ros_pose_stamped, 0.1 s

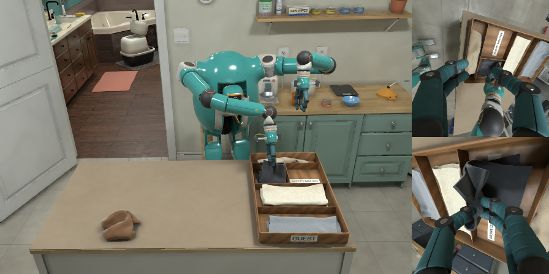R 616 76 905, 46 -3 -89, -87 19 -45, 0, tips 0 -10 147, 12 5 147, -12 4 146. L 476 259 1106, 25 -7 -96, 97 -4 26, 39, tips 0 29 146, 12 -28 147, -12 -28 147. Base. Camera 2030 -469 1878, -86 14 -48, 18 98 -3
right_pose: {position: {x: 0.6162, y: 0.0764, z: 0.9050}, orientation: {x: -0.616, y: 0.752, z: -0.162, w: 0.170}}
right_gripper: {position: 0.0000}
right_thumb: {thumb_x: 0.0000, thumb_y: -0.0103, thumb_z: 0.1466}
right_index: {index_x: 0.0115, index_y: 0.0051, index_z: 0.1467}
right_middle: {middle_x: -0.0115, middle_y: 0.0036, middle_z: 0.1457}
left_pose: {position: {x: 0.4765, y: 0.2590, z: 1.1056}, orientation: {x: 0.717, y: 0.684, z: 0.067, w: 0.115}}
left_gripper: {position: 0.0391}
left_thumb: {thumb_x: 0.0000, thumb_y: 0.0286, thumb_z: 0.1456}
left_index: {index_x: 0.0115, index_y: -0.0276, index_z: 0.1469}
left_middle: {middle_x: -0.0115, middle_y: -0.0276, middle_z: 0.1467}
base: {forward: 0.0000, left: 0.0000, turn_left: 0.000}

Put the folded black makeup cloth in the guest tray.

right_pose: {position: {x: 0.5827, y: 0.0832, z: 0.8774}, orientation: {x: -0.613, y: 0.744, z: -0.191, w: 0.185}}
right_thumb: {thumb_x: 0.0000, thumb_y: 0.0167, thumb_z: 0.1312}
right_index: {index_x: 0.0115, index_y: -0.0142, index_z: 0.1368}
right_middle: {middle_x: -0.0115, middle_y: -0.0144, middle_z: 0.1361}
left_pose: {position: {x: 0.4763, y: 0.2593, z: 1.1057}, orientation: {x: 0.717, y: 0.684, z: 0.068, w: 0.115}}
left_gripper: {position: 0.0393}
left_thumb: {thumb_x: 0.0000, thumb_y: 0.0281, thumb_z: 0.1455}
left_index: {index_x: 0.0115, index_y: -0.0278, index_z: 0.1469}
left_middle: {middle_x: -0.0115, middle_y: -0.0277, middle_z: 0.1466}
